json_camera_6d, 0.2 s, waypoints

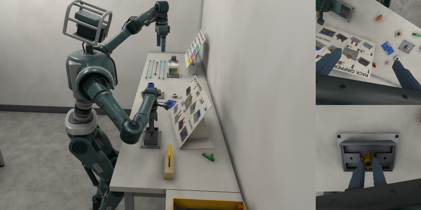R -35 127 1465, -1 90 44, 18 44 -88, 17. L 17 -326 1498, -2 89 45, -20 -44 87, 110. Base. Camera 851, 2 -89 -45
{"right": {"position": [-0.035, 0.127, 1.465], "rotation": [0.984, -0.070, 0.164, 0.178, 0.437, -0.882], "gripper": 0.017}, "left": {"position": [0.017, -0.326, 1.498], "rotation": [-0.981, 0.074, -0.181, -0.195, -0.444, 0.875], "gripper": 0.110}, "base": [0.000, 0.000, 0.000]}

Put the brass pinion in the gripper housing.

{"right": {"position": [-0.035, 0.130, 1.467], "rotation": [0.984, -0.070, 0.164, 0.178, 0.438, -0.881], "gripper": 0.000}, "left": {"position": [0.017, -0.326, 1.498], "rotation": [-0.981, 0.074, -0.181, -0.195, -0.444, 0.875], "gripper": 0.110}, "base": [0.000, 0.000, 0.000]}
